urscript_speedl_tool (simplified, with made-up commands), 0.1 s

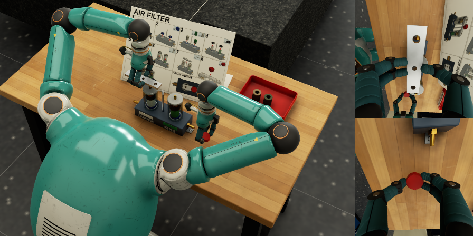R 99 1428 1104, 0 100 0, 50 0 86, 26, tips 0 -22 145, 12 22 146, -12 22 146. L -122 1314 1268, 0 100 -1, 50 0 86, 22, tips 0 21 128, 12 -18 130, -12 -18 130. Base. Camera 2337, 0 77 64, 100 0 0

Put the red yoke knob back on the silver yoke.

right: speedl(in_tool([0.000, 0.000, 0.000, 0.00, 0.00, 0.00]), a=5)
right: rq_move(231)
right: set_thumb([0.000, 0.000, 0.000])
right: set_index([0.000, 0.000, 0.000])
right: set_middle([0.000, 0.000, 0.000])
left: speedl(in_tool([-0.192, 0.029, 0.015, 0.00, 0.00, 0.00]), a=5)
left: rq_move(239)
left: set_thumb([0.000, 0.000, 0.000])
left: set_index([0.000, 0.000, 0.000])
left: set_middle([0.000, 0.000, 0.000])
set_base([0.000, 0.000, 0.00])
